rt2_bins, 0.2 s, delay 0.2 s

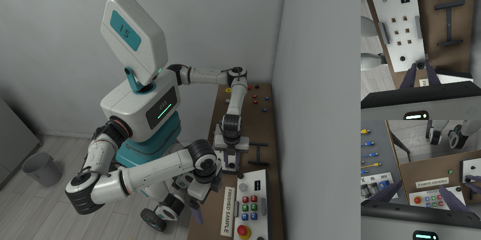R 467 -229 170, 0 0 -100, 0 100 0, 128. L 445 19 54, 0 0 -100, 95 31 0, 32. Base. Camera 664 -516 868, -48 57 -67, 84 53 -16

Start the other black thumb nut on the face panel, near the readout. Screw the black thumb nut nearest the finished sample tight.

0 128 134 125 128 128 135 80 126 138 139 128 128 128 192 128 128 128
